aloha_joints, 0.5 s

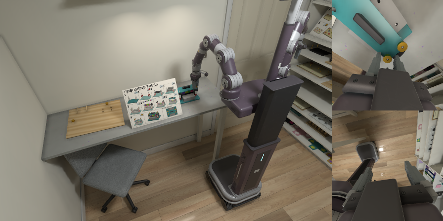R joints 59 1 19 107 0 53 -59, 229 -470 328, 0 0 -100, 0 -100 0, 94. L joints 6 36 26 90 0 28 28, 468 231 117, 0 0 -100, 57 -82 0, 38. Torso joints 906. Base. Camera -843 915 1094, 73 -22 -65, -34 -94 -5
[0.106, 0.625, 0.457, 1.564, 0.008, 0.496, 0.497, 0.40, 1.030, 0.009, 0.337, 1.864, -0.003, 0.927, -1.029, 1.00, 0.906, 0.000, 0.000, 0.000]

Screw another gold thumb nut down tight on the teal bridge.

[0.107, 0.621, 0.459, 1.568, 0.007, 0.488, 0.496, 0.31, 1.030, 0.009, 0.337, 1.864, -0.003, 0.927, -1.029, 1.00, 0.906, 0.000, 0.000, 0.000]
